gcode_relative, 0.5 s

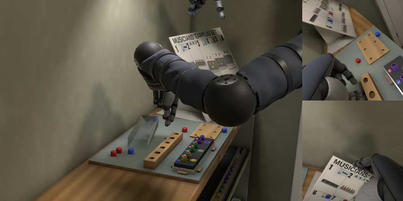R 551 46 344, 0 0 -100, 100 0 0, 96, tips 15 -12 123, 21 106 124, 4 106 125, -13 107 122, -28 104 102. L 460 314 79, 1 -6 -100, -35 93 -6, 4, tips 15 -33 125, 16 -60 125, 7 -44 74, -10 -40 66, -22 -39 59. Camera -274 1198 446, 65 -71 -27, -74 -68 3

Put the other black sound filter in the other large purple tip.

T1 G91 G1 X0.1 Y-0.1 Z0.0
T2 G91 G1 X10.8 Y0.5 Z-16.2 A-3.1 B10.0 C1.5 S4.2
